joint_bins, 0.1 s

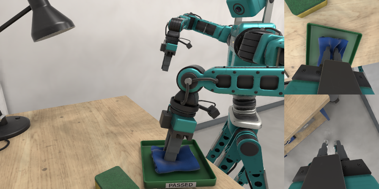R joints 108 24 -96 114 94 -79 71, 392 -20 153, 20 9 -98, 31 -95 -2, 34. L joints 100 117 -107 122 76 -75 29, 266 508 35, 19 8 -98, 36 -93 0, 14. Torso joints 224. Camera 201 941 354, 29 -90 -33, -95 -31 0

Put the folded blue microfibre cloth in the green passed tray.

128 128 128 128 128 128 128 91 128 127 127 127 128 129 128 148 128
